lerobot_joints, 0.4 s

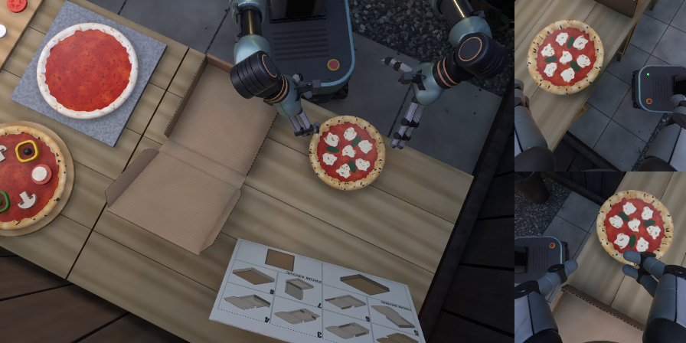R joints 18 -4 98 30 -107 11, 516 -89 105, 9 54 -84, 99 0 10, 62, tips 0 -40 139, 12 39 140, -12 39 140. L joints 18 -4 98 30 -107 10, 515 87 106, 9 -55 -83, -99 0 -11, 126, tips 0 101 126, 12 -102 129, -12 -103 128. Torso joints 739. Base. Camera 804 -234 1086, -16 1 -99, 9 100 0
{"right_j1.pos": 17.6, "right_j2.pos": -4.2, "right_j3.pos": 98.1, "right_j4.pos": 30.1, "right_j5.pos": -106.7, "right_j6.pos": 10.5, "right_grip.pos": 49, "right_thumb_x.pos": 0.0, "right_thumb_y.pos": -40.2, "right_thumb_z.pos": 138.8, "right_index_x.pos": 11.5, "right_index_y.pos": 39.2, "right_index_z.pos": 140.0, "right_middle_x.pos": -11.5, "right_middle_y.pos": 39.2, "right_middle_z.pos": 139.8, "left_j1.pos": 17.6, "left_j2.pos": -4.3, "left_j3.pos": 98.1, "left_j4.pos": 30.3, "left_j5.pos": -106.7, "left_j6.pos": 10.2, "left_grip.pos": 100, "left_thumb_x.pos": 0.0, "left_thumb_y.pos": 101.1, "left_thumb_z.pos": 126.3, "left_index_x.pos": 11.5, "left_index_y.pos": -102.3, "left_index_z.pos": 128.8, "left_middle_x.pos": -11.5, "left_middle_y.pos": -102.9, "left_middle_z.pos": 128.4, "t1.pos": 738.7, "forward.pos": 0.0, "left.pos": 0.0, "turn_left.pos": 0.0}

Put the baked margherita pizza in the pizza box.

{"right_j1.pos": 17.6, "right_j2.pos": -4.2, "right_j3.pos": 98.1, "right_j4.pos": 30.0, "right_j5.pos": -106.7, "right_j6.pos": 10.5, "right_grip.pos": 100, "right_thumb_x.pos": 0.0, "right_thumb_y.pos": -100.2, "right_thumb_z.pos": 127.4, "right_index_x.pos": 11.5, "right_index_y.pos": 98.8, "right_index_z.pos": 130.9, "right_middle_x.pos": -11.5, "right_middle_y.pos": 98.7, "right_middle_z.pos": 130.7, "left_j1.pos": 17.6, "left_j2.pos": -4.3, "left_j3.pos": 98.1, "left_j4.pos": 30.4, "left_j5.pos": -106.7, "left_j6.pos": 10.2, "left_grip.pos": 100, "left_thumb_x.pos": 0.0, "left_thumb_y.pos": 102.0, "left_thumb_z.pos": 125.2, "left_index_x.pos": 11.5, "left_index_y.pos": -102.6, "left_index_z.pos": 128.5, "left_middle_x.pos": -11.5, "left_middle_y.pos": -102.7, "left_middle_z.pos": 128.6, "t1.pos": 738.7, "forward.pos": 0.0, "left.pos": 0.0, "turn_left.pos": 0.0}
